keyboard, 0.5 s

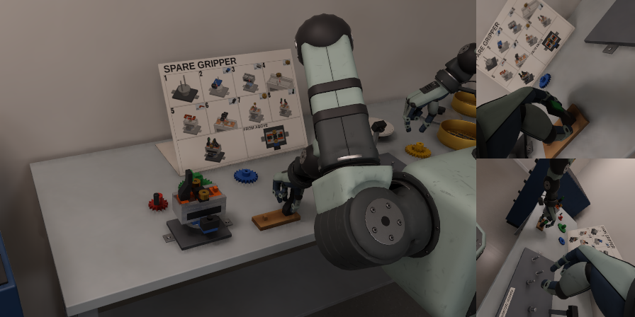R 465 503 1050, 1 100 0, -100 1 -4, 10, tips 12 23 104, 12 56 105, 5 37 62, -8 34 55. L 158 659 928, 0 100 1, 45 0 -89, 34, tips 13 -16 105, 20 -63 106, 5 -62 105, -8 -34 55. Base. Camera 1520, 3 51 86, 100 -6 0

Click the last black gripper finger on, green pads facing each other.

L> f10 x1 thumb 0 -2 0 index 0 2 0 middle 0 2 0
